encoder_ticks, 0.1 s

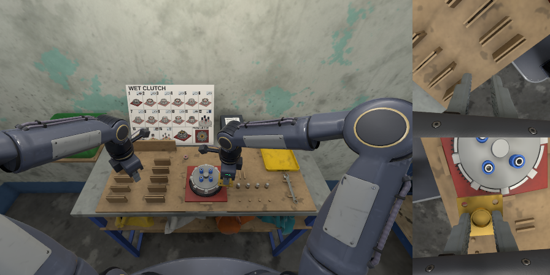R joints -2 37 26 106 -41 57 -30, 424 -81 123, 0 0 -100, 99 -13 0, 27. L joints 21 19 26 109 -33 60 -23, 413 246 163, 0 0 -100, -71 -70 0, 24. Torso joints 587. Base. Camera 54 -1 722, 70 -1 -72, -1 -100 0
2029,2464,2348,3254,1580,2701,1705,27,2287,2263,2344,3292,1669,2727,1787,24,587,0,0,2048

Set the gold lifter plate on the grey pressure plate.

1976,2552,2363,3151,1561,2746,1695,17,2287,2262,2344,3293,1670,2726,1786,24,587,0,0,2048
